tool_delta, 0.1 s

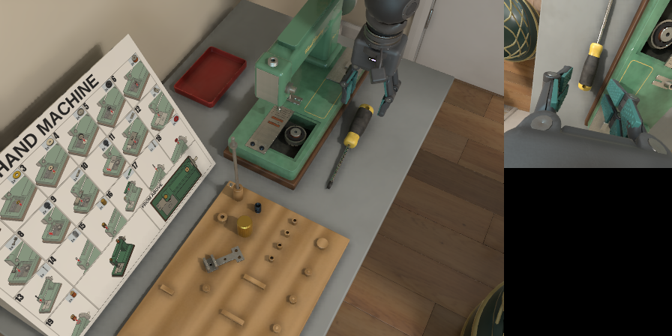R 217 753 693, 0 100 0, -89 0 45, 62. Base. Camera 840, -1 82 57, 100 1 0

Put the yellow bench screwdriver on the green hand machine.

R500500521500500500489 B500500500
